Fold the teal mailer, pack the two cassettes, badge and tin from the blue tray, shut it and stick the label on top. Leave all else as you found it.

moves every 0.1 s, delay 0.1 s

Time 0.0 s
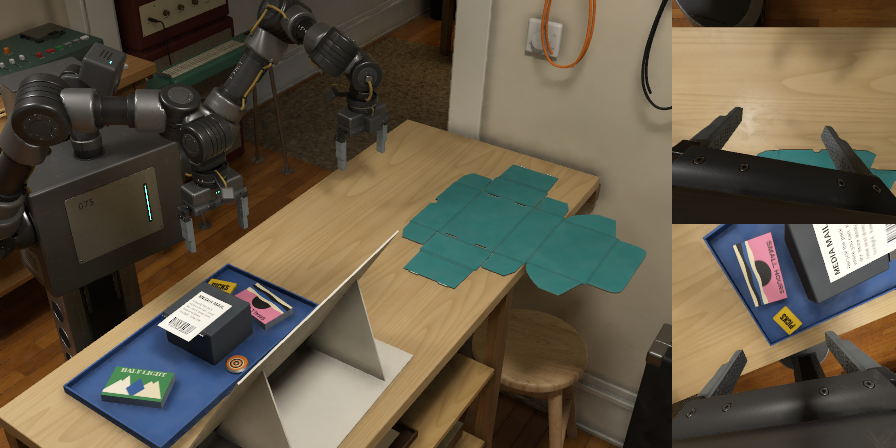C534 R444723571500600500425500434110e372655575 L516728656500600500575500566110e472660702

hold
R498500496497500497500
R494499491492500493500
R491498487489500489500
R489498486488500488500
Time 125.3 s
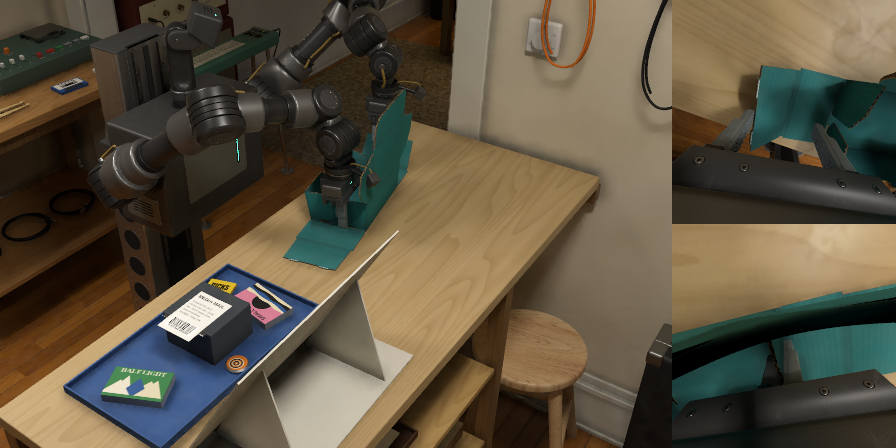C534 R505755627505600498460500408003e443675606 L530741698499600496461496408081e518668762

L500499493
hold
L501501498
hold
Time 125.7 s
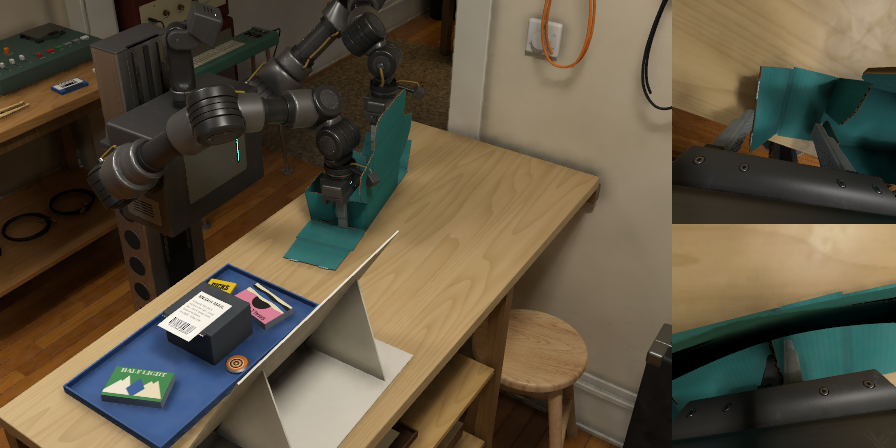C534 R505755627505600498460500408003e443675606 L529740696499600496461496408081e518668761

hold
L504498506498500500495
L507495514496500500482
L509496520493499500500
L509500521490499501475
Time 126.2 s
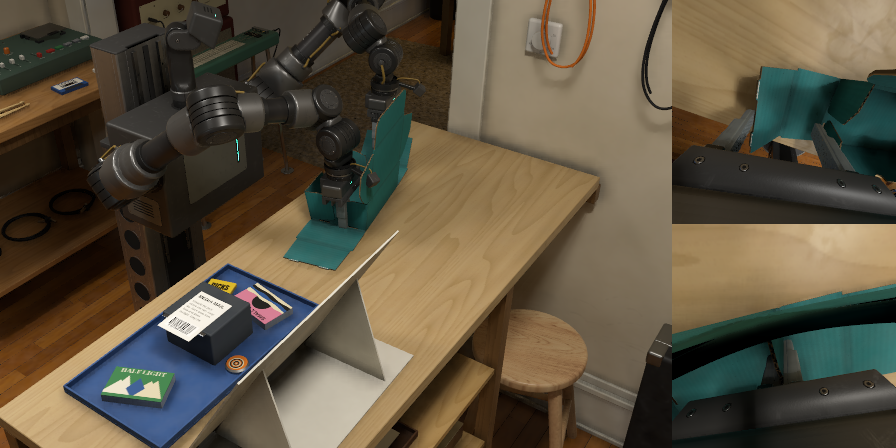C534 R505755627505600498460500408003e443675606 L531739700499600492461492408066e518670769

L509502522489500501500
L509502523488500501486
L509502524488499501500e495526546
L509502523488499501488
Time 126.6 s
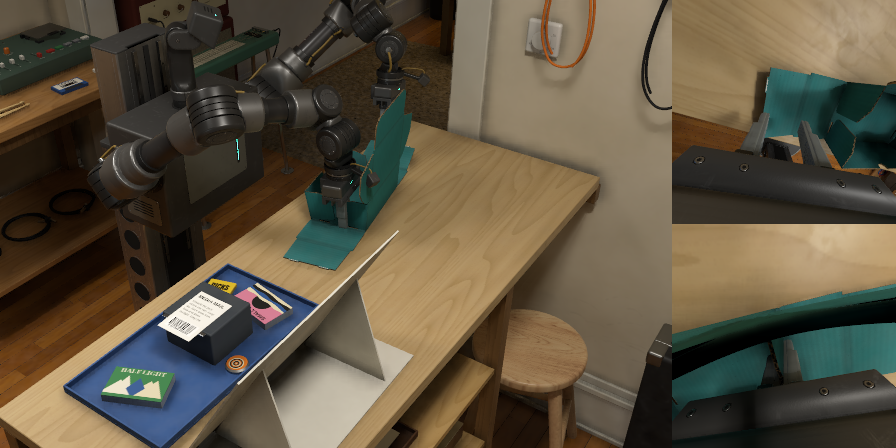C534 R505755627505600498460500408003e443675606 L534739709497597476462477411035e518680788

L508507520487499501500
L507511517486499502487
L507514516485498502500
L506514514486498501500e496550534
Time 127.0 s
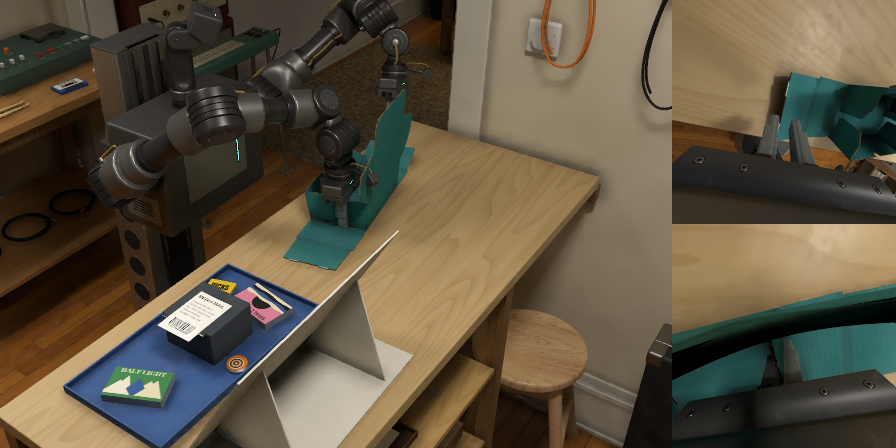C534 R505755627505600498460500408003e443675606 L537741718495591458464459416010e517696805

L503513508489498501500
L501512501492499501500
L499512497494499502500
L499512497494499502500
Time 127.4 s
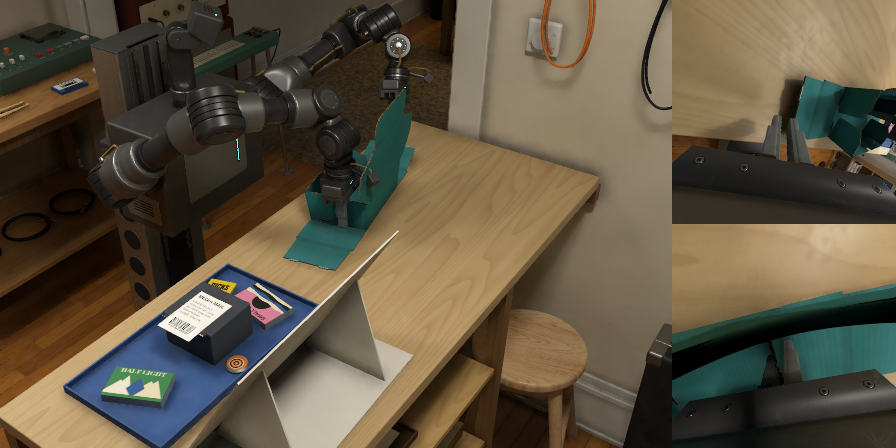C534 R505755627505600498460500408002e443675606 L538746720495583445466447422010e516709812

L500508498
hold
hold
L502501499
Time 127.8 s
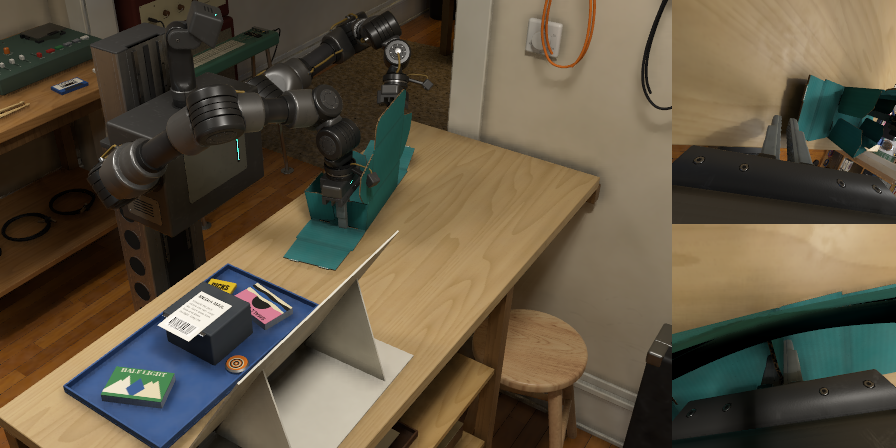C534 R505755627505600498460500408002e443675606 L537749720494581441468443425010e516713814

L502501499
L501503498501500500497
L500505496503500499500
L499507495505500498491
